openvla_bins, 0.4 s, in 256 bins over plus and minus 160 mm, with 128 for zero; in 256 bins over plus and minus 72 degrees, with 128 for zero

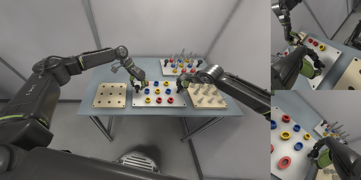R 283 -18 623, 1 64 77, -10 -76 64, 37, tips 14 20 124, 24 73 126, 6 72 125, -10 43 56, -22 42 51. L 14 -22 623, 0 64 77, -92 -30 24, 36, tips 16 -21 124, 25 -72 125, 6 -72 125, -10 -43 56, -22 -42 51. Base. Camera 550, 0 -63 -77

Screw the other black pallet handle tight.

128 128 129 129 93 85 100 128 128 128 128 128 128 128 128 128 128 127 133 129 127 132 128 128 129 128 91 84 99 127 128 128 127 127 128 128 128 128 128 130 133 128 130 133 128 128 128
